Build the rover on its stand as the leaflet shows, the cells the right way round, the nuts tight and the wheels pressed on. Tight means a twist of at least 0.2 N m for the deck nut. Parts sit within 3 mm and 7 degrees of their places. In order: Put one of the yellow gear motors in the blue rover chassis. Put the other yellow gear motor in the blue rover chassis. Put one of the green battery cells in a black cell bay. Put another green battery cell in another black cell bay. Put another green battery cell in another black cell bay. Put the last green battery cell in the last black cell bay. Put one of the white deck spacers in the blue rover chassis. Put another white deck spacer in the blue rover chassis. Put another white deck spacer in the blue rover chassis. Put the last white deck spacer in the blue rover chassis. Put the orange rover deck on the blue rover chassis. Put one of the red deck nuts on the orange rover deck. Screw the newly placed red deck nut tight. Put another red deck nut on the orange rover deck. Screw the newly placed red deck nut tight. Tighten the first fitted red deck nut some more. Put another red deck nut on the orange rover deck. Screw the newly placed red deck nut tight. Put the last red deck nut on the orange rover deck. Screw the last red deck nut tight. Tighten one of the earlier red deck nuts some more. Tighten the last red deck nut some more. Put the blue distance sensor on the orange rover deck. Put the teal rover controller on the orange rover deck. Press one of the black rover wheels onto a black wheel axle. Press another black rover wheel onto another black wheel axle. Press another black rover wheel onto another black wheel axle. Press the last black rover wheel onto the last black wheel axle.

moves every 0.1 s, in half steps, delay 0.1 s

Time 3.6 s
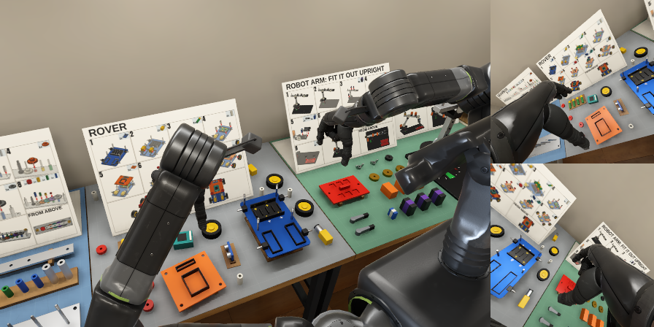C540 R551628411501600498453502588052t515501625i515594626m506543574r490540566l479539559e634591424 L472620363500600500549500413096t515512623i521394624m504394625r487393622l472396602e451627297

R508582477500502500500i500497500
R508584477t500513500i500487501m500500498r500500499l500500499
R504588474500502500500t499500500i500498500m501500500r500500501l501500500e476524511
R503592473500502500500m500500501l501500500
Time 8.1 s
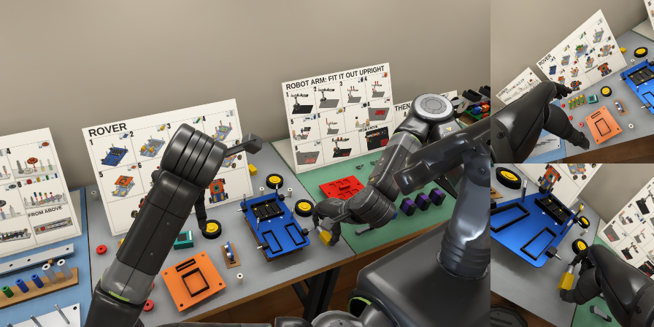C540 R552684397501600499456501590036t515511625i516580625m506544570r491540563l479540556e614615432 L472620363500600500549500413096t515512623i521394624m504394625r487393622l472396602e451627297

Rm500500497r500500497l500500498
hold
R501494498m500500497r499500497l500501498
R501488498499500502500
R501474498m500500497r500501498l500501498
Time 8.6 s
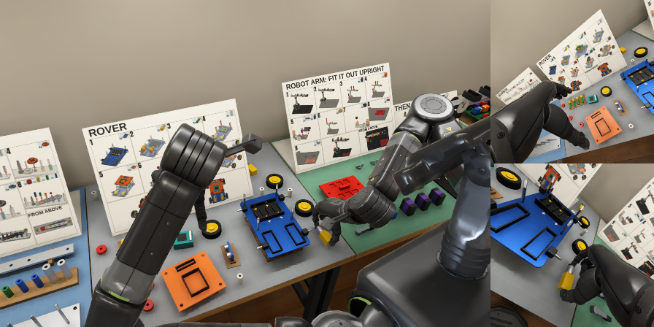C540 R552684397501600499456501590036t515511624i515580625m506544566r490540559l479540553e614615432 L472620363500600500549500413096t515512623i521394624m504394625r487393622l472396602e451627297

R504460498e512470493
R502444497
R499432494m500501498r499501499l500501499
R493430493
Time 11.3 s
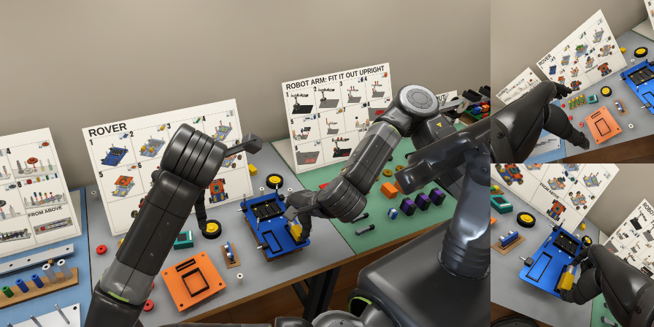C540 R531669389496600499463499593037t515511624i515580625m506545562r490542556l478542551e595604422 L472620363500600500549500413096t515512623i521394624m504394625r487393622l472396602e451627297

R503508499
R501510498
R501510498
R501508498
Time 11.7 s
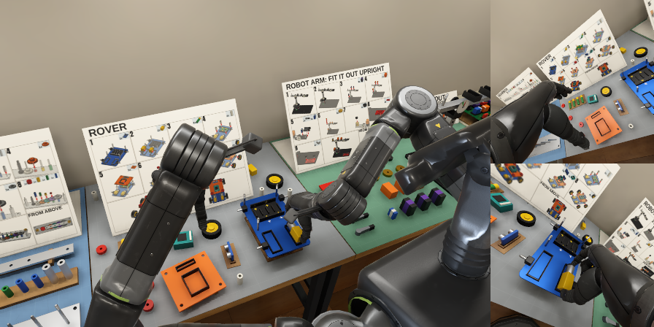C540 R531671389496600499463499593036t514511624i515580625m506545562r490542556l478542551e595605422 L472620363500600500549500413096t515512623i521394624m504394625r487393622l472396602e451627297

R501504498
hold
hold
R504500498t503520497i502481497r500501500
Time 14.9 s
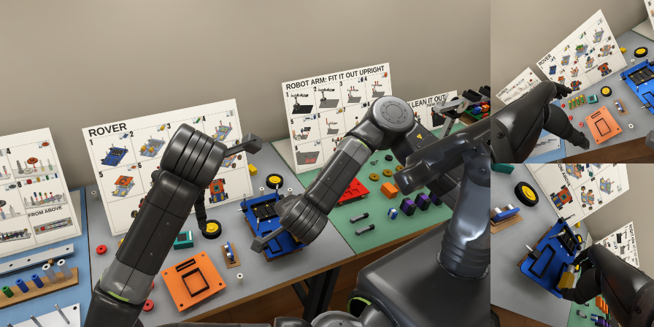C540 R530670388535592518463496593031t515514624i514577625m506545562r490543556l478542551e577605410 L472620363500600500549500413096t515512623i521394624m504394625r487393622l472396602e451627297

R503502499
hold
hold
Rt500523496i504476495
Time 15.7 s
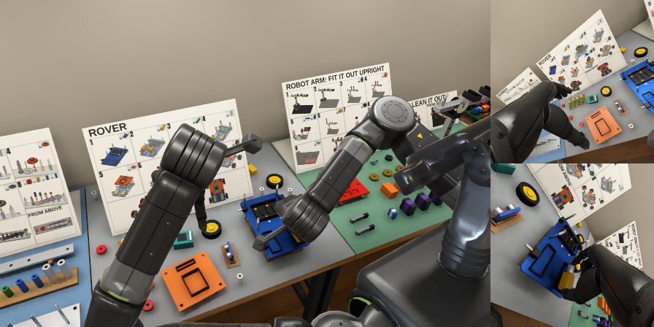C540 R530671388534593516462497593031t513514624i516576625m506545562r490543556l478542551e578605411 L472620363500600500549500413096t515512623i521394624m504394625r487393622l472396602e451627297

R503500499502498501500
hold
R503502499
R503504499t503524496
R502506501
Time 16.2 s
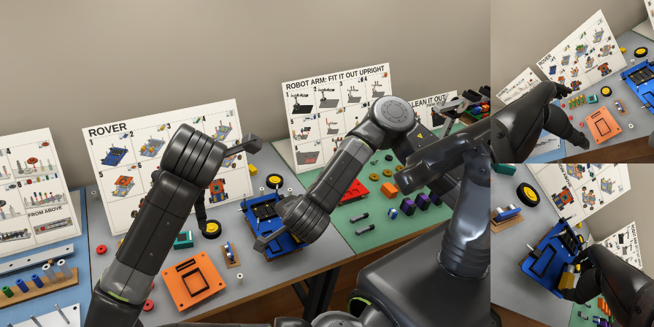C540 R530671388533593517462497592031t513514624i516576625m506545562r490543556l478542551e578605411 L472620363500600500549500413096t515512623i521394624m504394625r487393622l472396602e451627297

R502506501
R502508501
hold
R504506500
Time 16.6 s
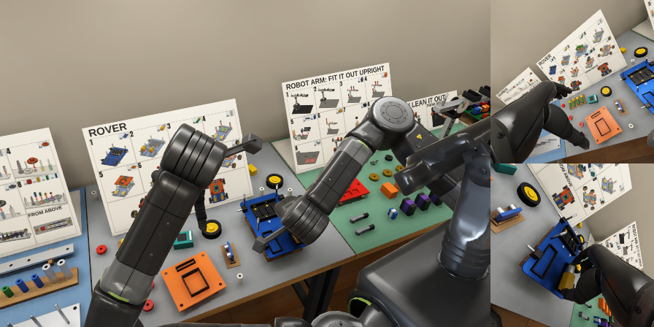C540 R530672389534593517462497592031t514514624i516576625m506545562r490543556l478542551e578606411 L472620363500600500549500413096t515512623i521394624m504394625r487393622l472396602e451627297

R504506500
hold
Rt504524496
hold
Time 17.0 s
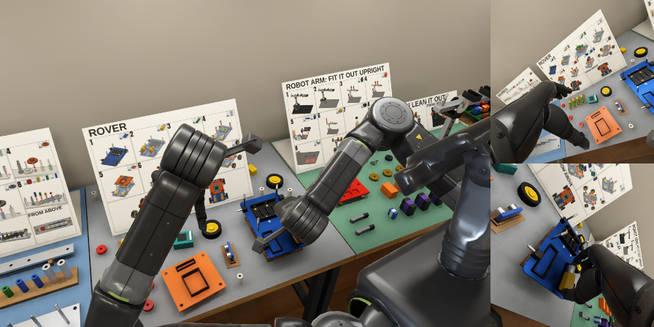C540 R530672388534593517462497592031t513514624i515576625m506545562r490543556l478542551e578606411 L472620363500600500549500413096t515512623i521394624m504394625r487393622l472396602e451627298

hold
R502500501t502512498i501488498
R502494501t499500500i500500501
Rt499499500i500501500
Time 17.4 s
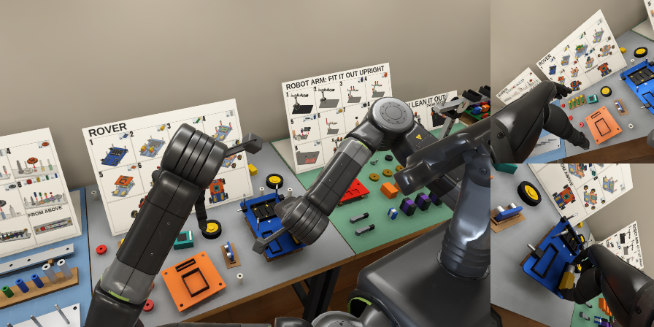C540 R530672389534593517462497592032t514514624i515576625m506545562r490543556l478542551e578606411 L472620363500600500549500413096t515512623i521394624m504394625r487393622l472396602e451627298

R503494499t499499500i500502500
Rt500499500i500502500
Rt500499500i500503500
Rt500493500i500508500m500499504r500498503l501498502
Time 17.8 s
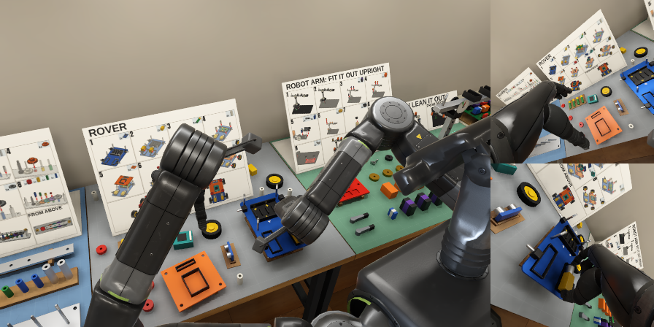C540 R530672389534593517462497592036t514511624i515579626m506545562r490543556l478542551e578606411 L472620363500600500549500413096t515512623i521394624m504394625r487393622l472396602e451627297

Rt501492500i500509500m500499506r500497504l501498503
R503494499t501495500r500498506l501498506
R506490499m500500506l500499505
R507486497m500500506r500500503l500499503
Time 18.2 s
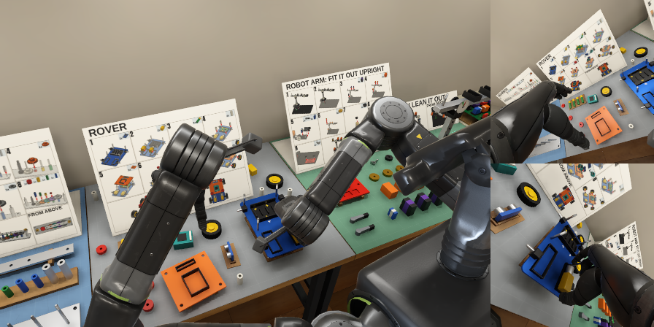C540 R530672389533593517461497592046t514504624i515587626m506544567r490540559l479540553e578606411 L472620363500600500549500413096t515512623i521394624m504394625r487393622l472396602e451627297

R507484497500500504500m500500505r500500502l500500502
R506482499495500511500m500500503r500500502l500500502
R506484502491500518500r500500502
R508490503486500522500r500500502
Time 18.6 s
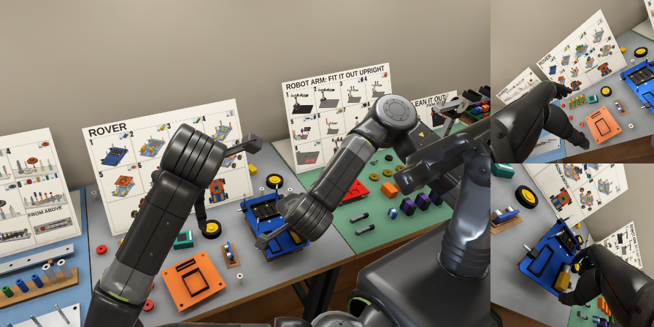C540 R530669388531594517461496592047t515504624i515589626m506544573r490540564l479539558e580604412 L472620363500600500549500413096t515512623i521394624m504394625r487393622l472396602e451627297

R508492503484500525500e538498529
R508492503484500525500e543484522
R506490502487500525500e543476518
R506492502488500523500
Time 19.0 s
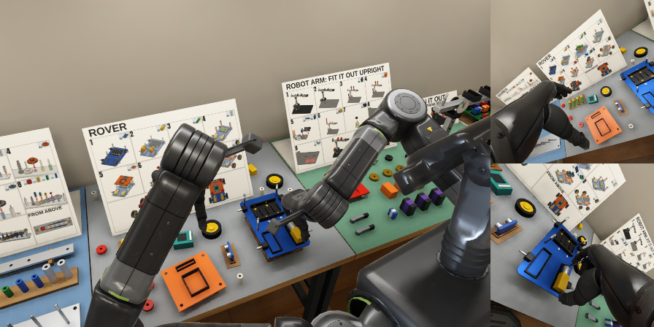C540 R531668389515599507462499592047t515504624i515589626m506544574r490540566l479539559e588603417 L472620363500600500549500413096t515512623i521394624m504394625r487393622l472396602e451627297

R506496502490500520500
R506496502491500513500
R504498500495500508500
hold
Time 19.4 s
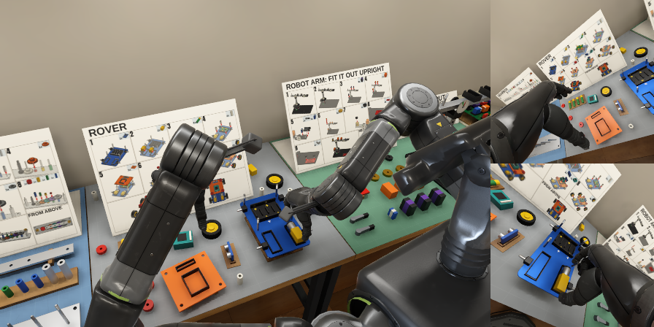C540 R531667389503600501462500592047t515504624i515589626m506544574r490540566l479539559e594603421 L472620363500600500549500413096t515512623i521394624m504394625r487393622l472396602e451627298

R503498499
hold
hold
Rt501505500i500497500
Rt501510500i500492500
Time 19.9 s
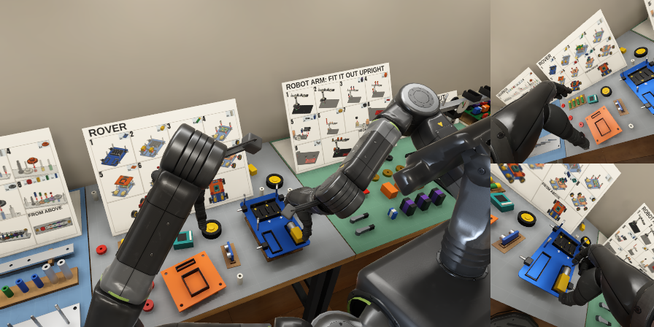C540 R531667389501600499462501592047t515504624i515589626m506544574r490540566l479539559e595603422 L472620363500600500549500413096t515512623i521394624m504394625r487393622l472396602e451627297

Rt500512500i500490500
Rt500511500i500490500
Rt500510500i500489500
Rt500509500i500487500
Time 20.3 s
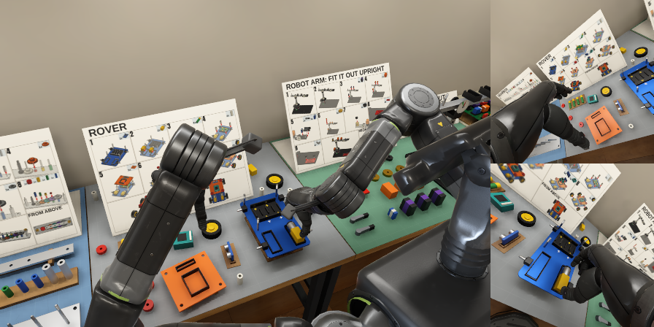C540 R531667389501600499462501592028t515517624i515577626m506544574r490540566l479539559e595603422 L472620363500600500549500413096t515512623i521394624m504394625r487393622l472396602e451627298

Rt500509500i500486500
Rt500509500i500493500
Rt500507500i500495499
Rt500504499i501493498
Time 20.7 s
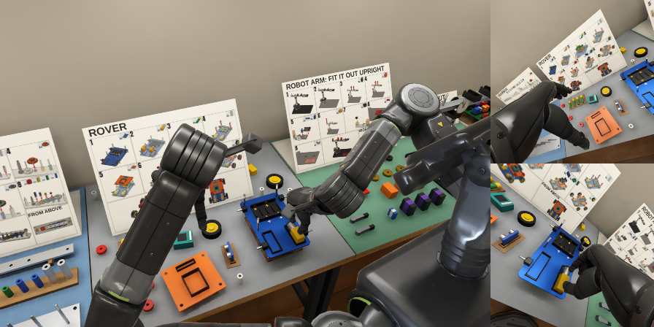C540 R531667389501600499462501592011t515528625i515564626m506544574r490540566l479539559e595603422 L472620363500600500549500413096t515512623i521394624m504394625r487393622l472396602e451627298

Rt500501500i500497500
Ri499500500
Rt500505499i500497499m500500499r500500499
Rt500501500i499500500m500500501r500500501
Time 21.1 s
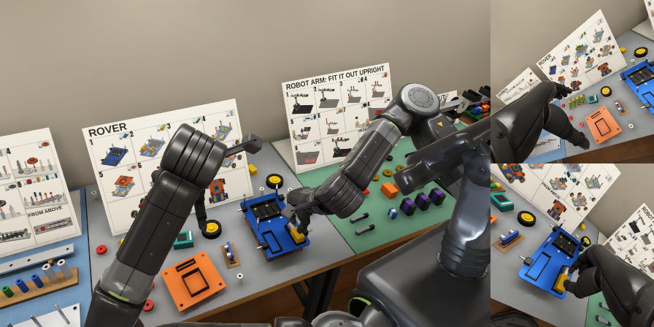C540 R531667389501600499462501592007t515530624i515561625m506544574r490540566l479539559e595603422 L472620363500600500549500413096t515512623i521394624m504394625r487393622l472396602e451627298

Rt500502500i500498500m500500501
Rt500506499i501495499m500500499r500500499l500500499
Rt500501500i500501500m499500500r499500500l500500501
Rm499500500r499500500
Rm500500501r500500501
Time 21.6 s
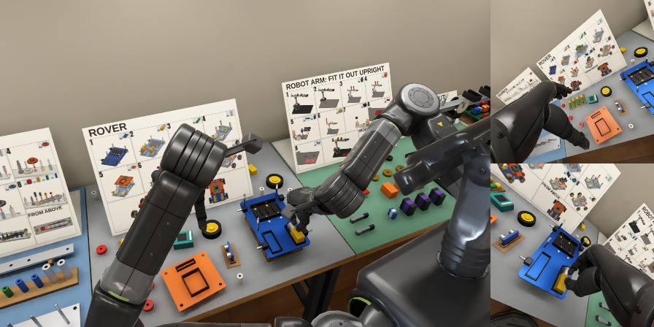C540 R531667389501600499462501592000t515535624i516556624m506544574r490540565l479539559e595603422 L472620363500600500549500413096t515512623i521394624m504394625r487393622l472396602e451627298

hold
R504498498
R503500495
R504502493
R505504492
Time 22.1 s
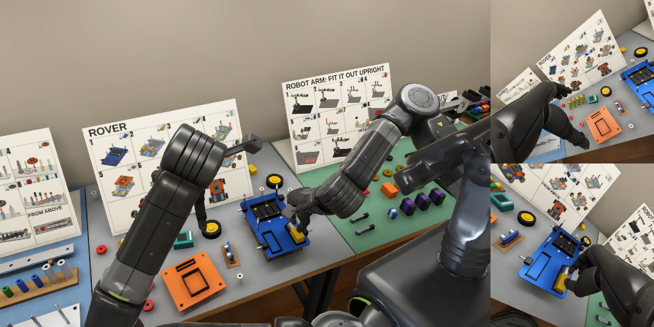C540 R531667388501600499462501592004t515533624i516560625m506544575r490540566l478539560e595603422 L472620363500600500549500413096t515512623i521394624m504394625r487393622l472396602e451627298

R505506492500502500500
R505506492
R504504493
R503504495
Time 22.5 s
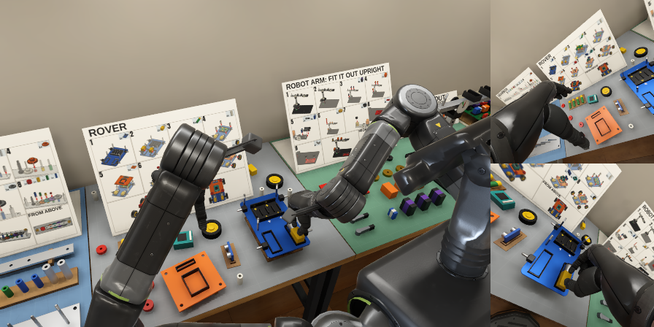C540 R532668387501600499463501593004t515533624i516560625m506544575r490540566l478539560e594604421 L472620363500600500549500413096t515512623i521394624m504394625r487393622l472396602e451627298

R502506497
R503508499
Rt500499501
hold
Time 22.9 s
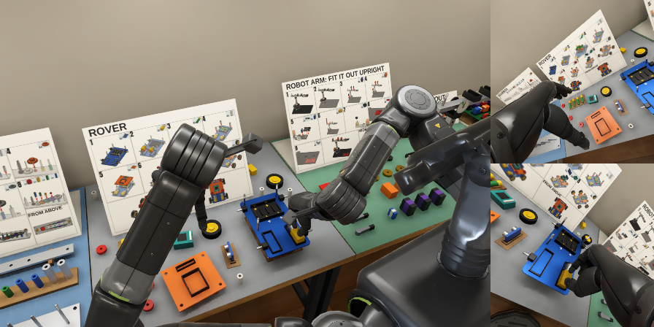C540 R532668386500600499463501593003t515534624i516561625m506544575r490540566l478539560e593604421 L472620363500600500549500413096t515512623i521394624m504394625r487393622l472396602e451627298

R503508499t500503500i500496499m500500499r500500499l501500499
Rt501505498i501493498m500500497r500500497l501500497
Rt501504499i501494499
Rt501503499i501495499m500500497r500500497
Ri500497499m500500497r500500497l500500498
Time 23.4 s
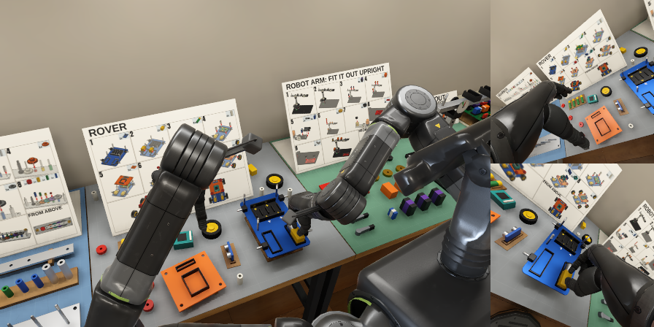C540 R532669387500600499463501593000t515537623i516559625m506544572r490540564l479539558e594604421 L472620363500600500549500413096t515512623i521394624m504394625r487393622l472396602e451627297

R503506495t500497501i500501500r500500498
R504500493t499485502i499512501m500499500r500500501l500500501
R505488496498498499500t500471502i499526501m500500502
R503472502t500465501i499530500r500500502l500500503
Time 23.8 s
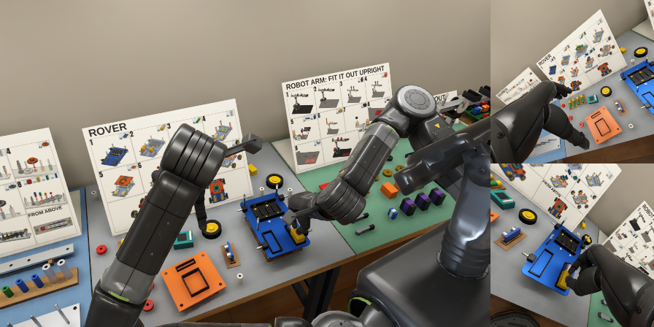C540 R532669387500600499463501593000t515538623i516561625m506544570r490540562l479539556e593604421 L472620363500600500549500413096t515512623i521394624m504394625r487393622l472396602e451627298

R500456514t500473499m500500502r500500502
R498448529500496500500t500488499m500500503r500500502l500500502
R497448546500494500500r500500502e543478511
R497456560499494502500
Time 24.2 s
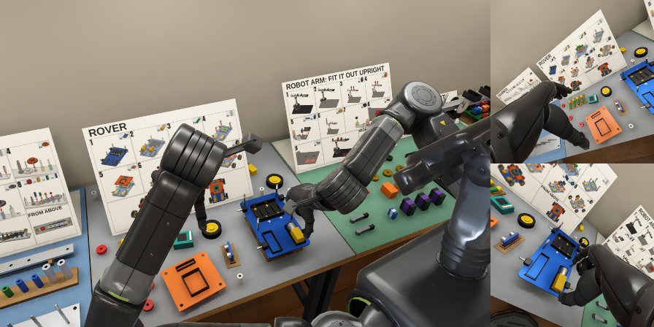C540 R531662389501600499461501592049t515503624i515590625m506544573r490540565l479539559e597601422 L472620363500600500549500413096t515512623i521394624m504394625r487393622l472396602e451627298

R494466569498494503500
R487482577498492503500
R483494582500492504500
R483500586498492506500
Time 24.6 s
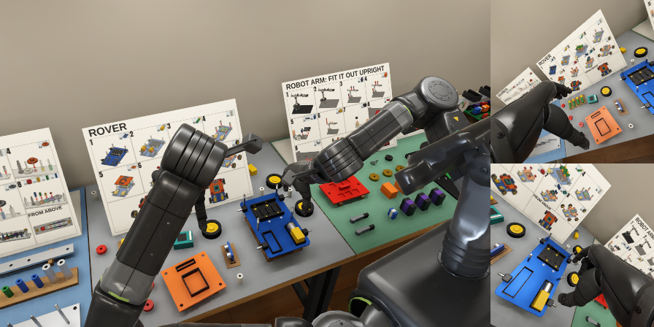C540 R530655402500600497457502590050t515502624i515590625m506544574r490540566l479539560e607601425 L472620363500600500549500413096t515512623i521394624m504394625r487393622l472396602e451627297

R485500587498492506500e538522519
R485502587498492506500
R483502589498492506500
R483502589498492506500
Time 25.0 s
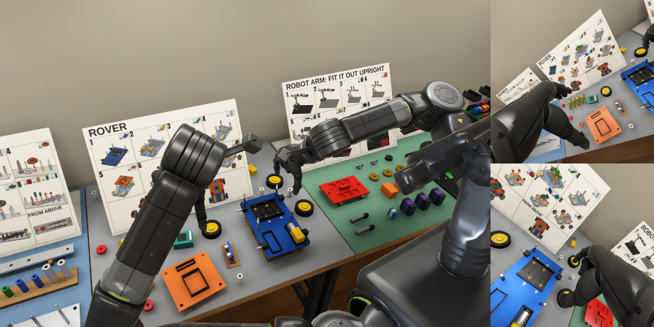C540 R526656419497600496452502588050t515502624i515591625m506544574r490540566l479539560e614606429 L472620363500600500549500413096t515512623i521394624m504394625r487393622l472396602e451627297

R485502587498492506500e520522510
R485502587498492506500
R484504585498494506500
R481514583498496503500
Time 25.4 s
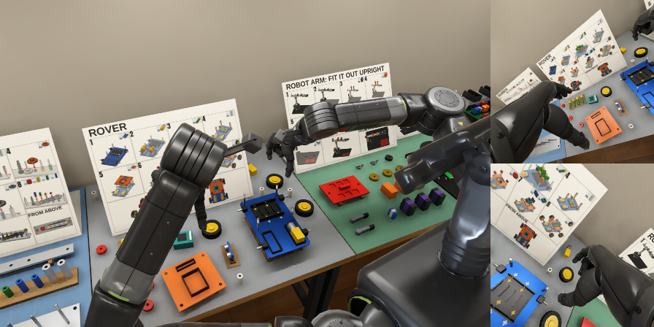C540 R522656437494600494447502585050t515502624i515591625m506544574r490540566l479539560e618610432 L472620363500600500549500413096t515512623i521394624m504394625r487393622l472396602e451627297

R473522575
R466528568501498503500e465524499
R460530562
R459532561
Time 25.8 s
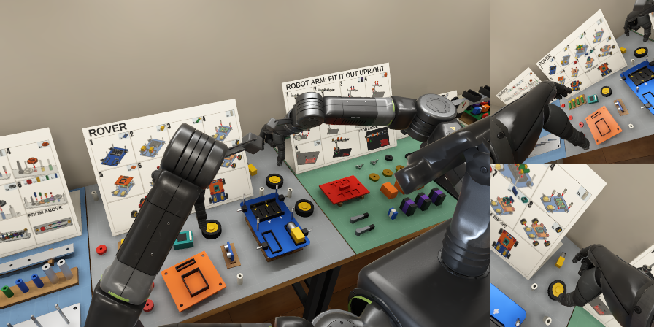C540 R517661452493599493445502583050t515502624i515591625m506544574r490540566l479539560e614616432 L472620363500600500549500413096t515512623i521394624m504394625r487393622l472396602e451627297

R459536557
R463540547
R468542532
R475542517
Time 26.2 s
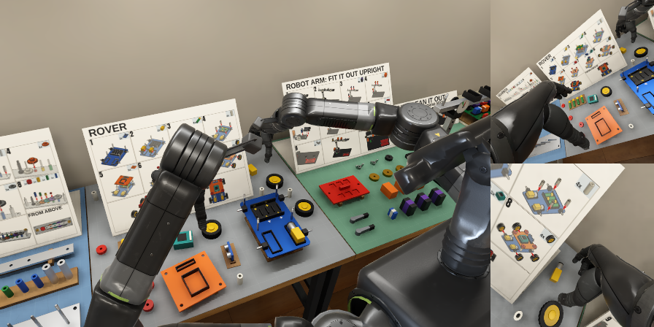C540 R508668464493599493445502583050t515502624i515591625m506544574r490540566l479539560e605622431 L472620363500600500549500413096t515512623i521394624m504394625r487393622l472396602e451627297

R481536507
R486526503
R493516500
R498506499
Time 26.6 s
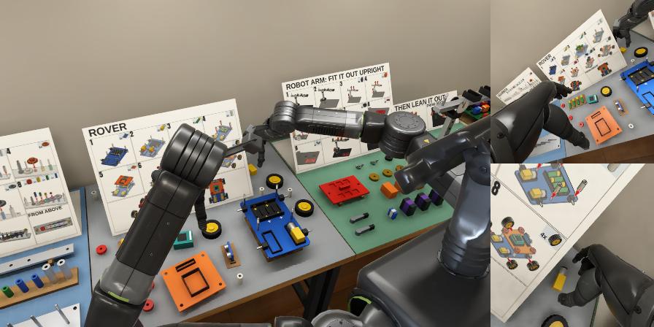C540 R504675466492599493445502583050t515502624i515591625m506544574r490540566l479539560e599627429 L472620363500600500549500413096t515512623i521394624m504394625r487393622l472396602e451627297

hold
hold
R501502498e493496496
R498508499
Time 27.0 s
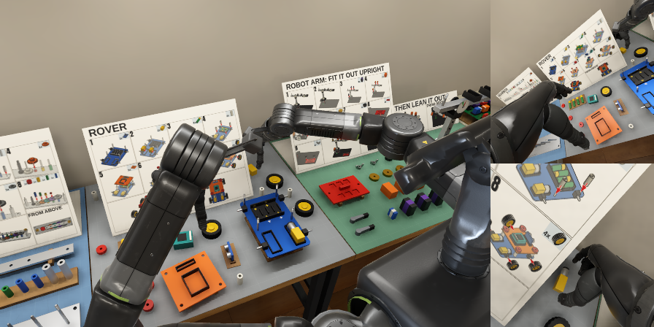C540 R503677466492599493445501583050t515502624i515591625m506544574r490540566l479539560e599627429 L472620363500600500549500413096t515512623i521394624m504394625r487393622l472396602e451627297

R497514501
R497522501500498500500
R499524502
R500524500
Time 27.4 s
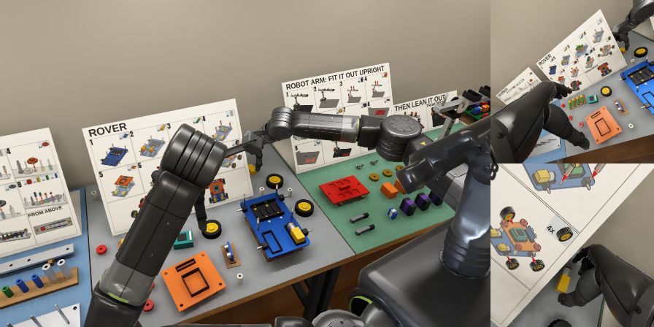C540 R502680467492599493444501583050t515502624i515591625m506544574r490540566l479539560e597628428 L472620363500600500549500413096t515512623i521394624m504394625r487393622l472396602e451626296

R503520499
R503518499
R503512499
R501508498
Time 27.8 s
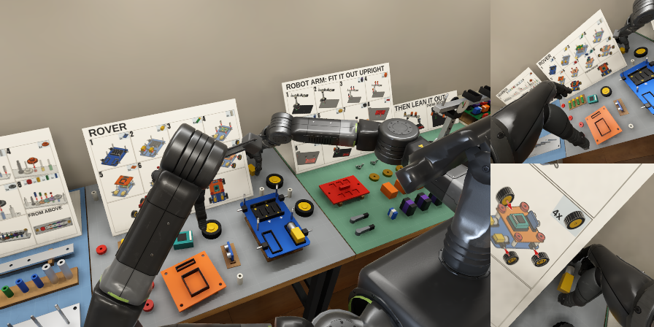C540 R502685467492599493444501583050t515502624i515591625m506544574r490540566l479539560e597631428 L472620363500600500549500413096t515512623i521394624m504394625r487393622l472396602e451626296

hold
hold
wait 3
Rt500506500i500494500
hold
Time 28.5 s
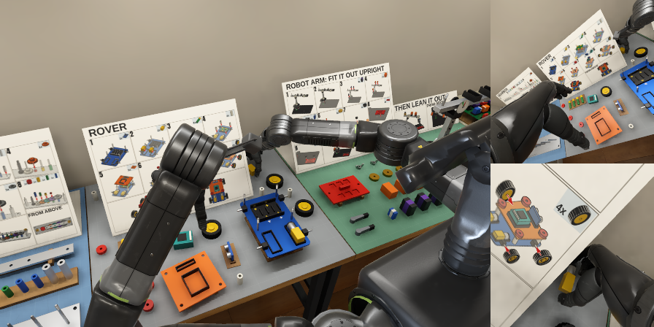C540 R502685467492599493444501583050t515502624i515590625m506544574r490540566l479539560e597631428 L472620363500600500549500413096t515512623i521394624m504394625r487393622l472396602e451626296

Rt500506500i500494500
Rt500506500i500494500
Ri500494500
Rt500505500i500494500
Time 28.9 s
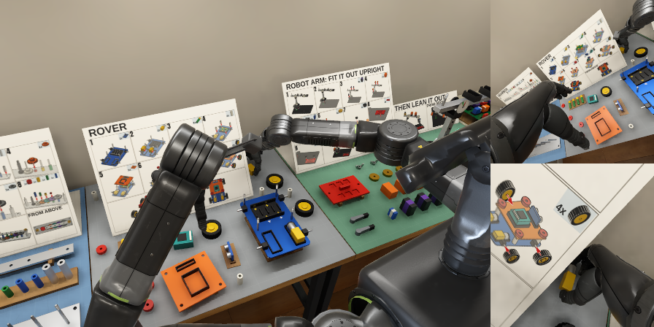C540 R502685467492599493444501583039t515509624i515583625m506544574r490540566l479539560e597631428 L472620363500600500549500413096t515512623i521394624m504394625r487393622l472396602e451626296

hold
Rt500512499i501488499m500500497r500501498l500500498
Rt501520498i502481498r500500497l501500497
Rt501521498i502480497m500500497
Rt502522497i503478496m500500497r500500497l501501497
Ri502479497m500500497r500500497
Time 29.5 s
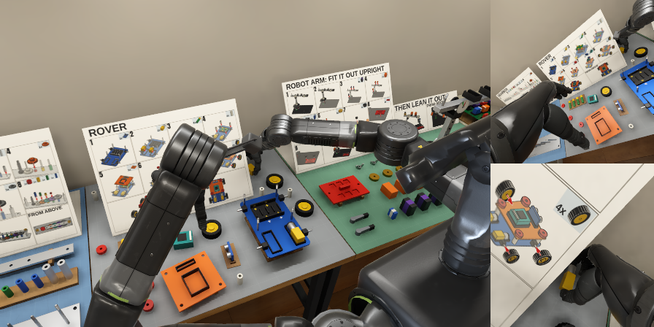C540 R502685467492599493444501583036t515511624i515581625m506544572r490540563l479539557e597631428 L472620363500600500549500413096t515512623i521394624m504394625r487393622l472396602e451626296

Rm500500497l500500498
Rm500500497r500500497l500500498
hold
Rm500500497r500501497l500501498
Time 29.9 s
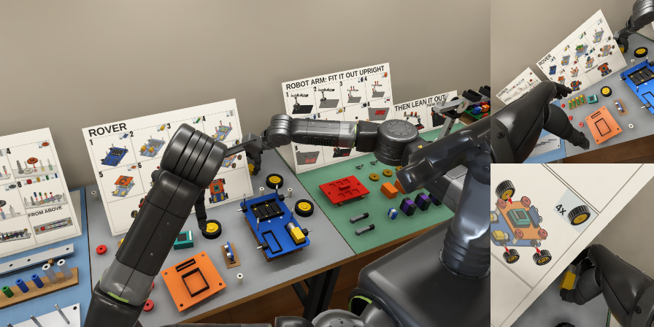C540 R502685467492599493444501583036t515512624i515581625m506544567r490540560l479540554e597631428 L472620363500600500549500413096t515512623i521394624m504394625r487393622l472396602e451626296

R503492499
R504486498m500500497r500501498l500501498
R504476498
R505468496
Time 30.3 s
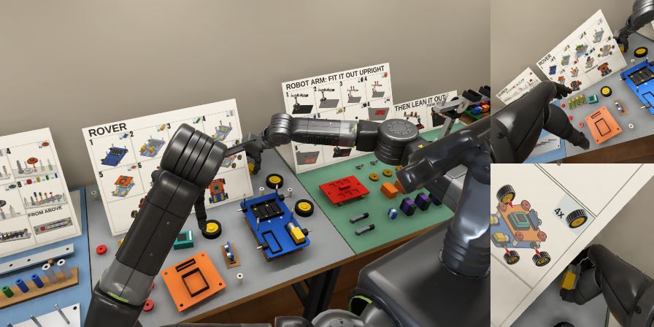C540 R502684467492599493444501583036t515512624i515581625m506544564r490541557l479541552e597631428 L472620363500600500549500413096t515512623i521394624m504394625r487393622l472396602e451626296

R509456496t501521497m500501499r499501499l500501499
R517448496
R527440491e527464510
R537438483
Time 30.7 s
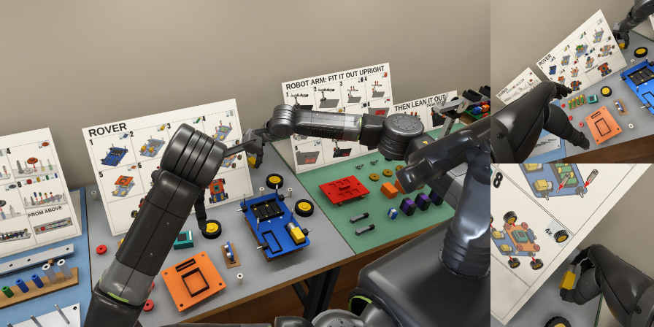C540 R504676466492599493444501583036t515512624i515581625m506545563r490542556l478542551e599628429 L472620363500600500549500413096t515512623i521394624m504394625r487393622l472396602e451626296

R541440465
R543442451
R543446440
R541450436498500499500e540464504
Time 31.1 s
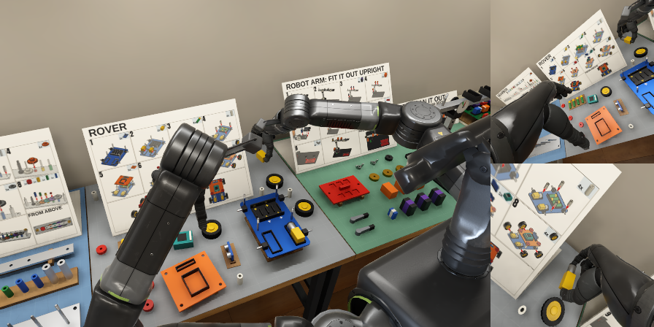C540 R511665459492599494444501583036t515512624i515581625m506545563r490542556l478542551e608620431 L472620363500600500549500413096t515512623i521394624m504394625r487393622l472396602e451627297

R537456431
R534462429
R523472422498502499500
R512482418498506499500e497476493
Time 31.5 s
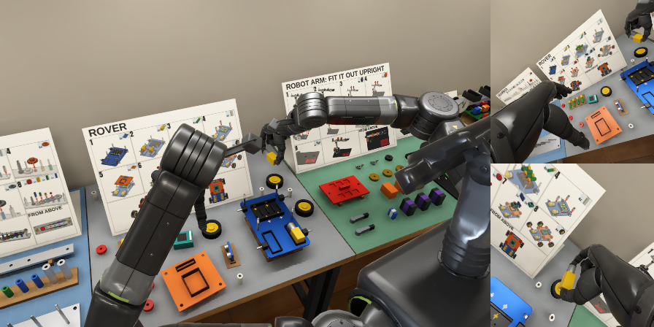C540 R518657446492599493444501583036t515512624i515581625m506545563r490542556l478542551e616614432 L472620363500600500549500413096t515512623i521394624m504394625r487393622l472396602e451627297

R504496408498508499500
R502502404500510500500
R502504404500508500500
R501502406500508500500e463478484
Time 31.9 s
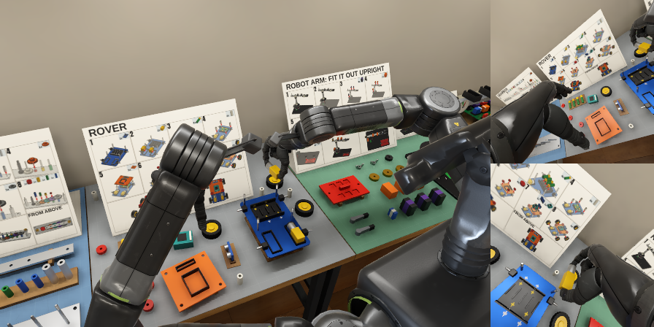C540 R519656428491599494449501586036t515512624i515581625m506545563r490542556l478542551e614610431 L472620363500600500549500413096t515512623i521394624m504394625r487393622l472396602e451627297

R500500407498508499500
R500498410498510499500
R502500411498508499500
R503496414500508500500
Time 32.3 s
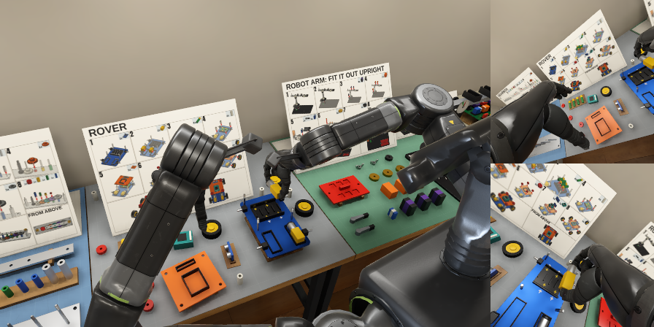C540 R518657410491599494455502589036t515512624i515581625m506545563r490542556l478542551e607606428 L472620363500600500549500413096t515512623i521394624m504394625r487393622l472396602e451626296

R504496415500508500500e451478473
R506498416500510500500
R501504420500508500500
R497510427500506500500
